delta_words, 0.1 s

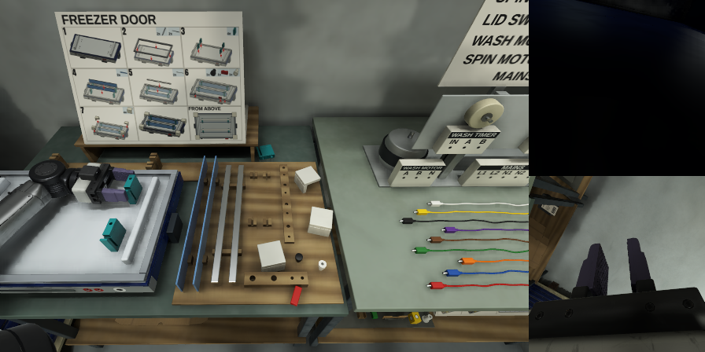R 331 240 -196, 27 92 28, 72 0 -69, 25. L -359 504 419, 99 16 1, -1 0 100, 55. Base. Head 44 48. Camera 623, 0 74 67, 100 0 0

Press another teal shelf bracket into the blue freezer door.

R right 0 L right 0 tipaway 0 close 10 B500500500 E500500
